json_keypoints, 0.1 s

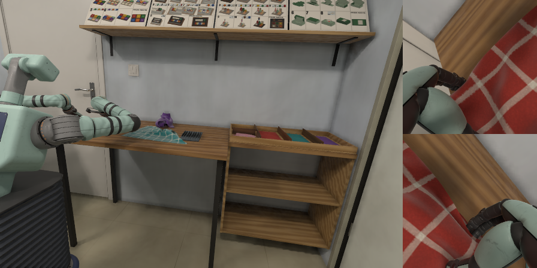R 649 -90 814, -1 -1 -100, 100 0 -1, 39, tips 13 12 105, 17 64 105, 4 63 105. L 640 122 812, 0 0 -100, -100 -1 0, 81, tips 13 8 103, 18 -90 104, 3 -90 105. Base. Camera -499 -850 1158, 95 13 -27, 15 -99 6
{"right": {"points": [650.7, -89.5, 934.3, 619.8, -90.2, 814.6, 679.0, -90.5, 814.0], "thumb": [13.0, 11.9, 104.8], "index": [17.5, 64.3, 105.4], "middle": [3.6, 63.1, 105.2]}, "left": {"points": [640.2, 121.8, 932.5, 589.8, 121.0, 812.5, 690.4, 122.3, 812.4], "thumb": [12.9, 8.5, 103.3], "index": [17.7, -89.6, 104.0], "middle": [3.4, -89.9, 104.8]}, "base": [0.0, 0.0, 0.000]}

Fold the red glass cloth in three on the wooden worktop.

{"right": {"points": [650.9, -89.5, 936.5, 620.6, -90.1, 816.8, 678.9, -90.4, 816.2], "thumb": [13.1, 13.1, 104.7], "index": [17.5, 64.1, 105.4], "middle": [3.6, 62.9, 105.2]}, "left": {"points": [641.4, 122.0, 933.7, 591.0, 121.1, 813.7, 691.6, 122.4, 813.6], "thumb": [12.8, 5.2, 104.0], "index": [17.7, -89.0, 104.1], "middle": [3.4, -88.9, 105.0]}, "base": [0.2, 0.0, 0.000]}
